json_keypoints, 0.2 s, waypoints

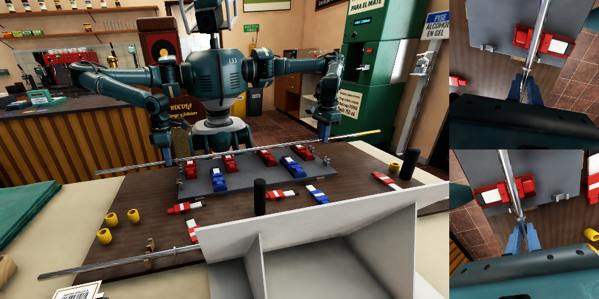R 363 -248 94, 1 0 -100, 100 0 1, 13. L 364 363 95, 1 1 -100, -100 0 -1, 13. Base. Camera 1054 -136 438, -90 13 -43, 17 98 -7
{"right": {"points": [361.1, -247.1, 213.5, 346.1, -247.4, 93.3, 379.5, -247.6, 93.7]}, "left": {"points": [362.4, 362.4, 214.5, 347.4, 363.1, 94.3, 380.8, 363.1, 94.8]}, "base": [0.0, 0.0, 0.000]}

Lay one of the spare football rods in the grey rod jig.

{"right": {"points": [349.5, -247.1, 201.5, 340.4, -247.0, 81.4, 360.4, -247.1, 81.6]}, "left": {"points": [351.0, 362.0, 202.5, 342.0, 362.3, 82.5, 362.0, 362.3, 82.6]}, "base": [0.0, 0.1, 0.000]}
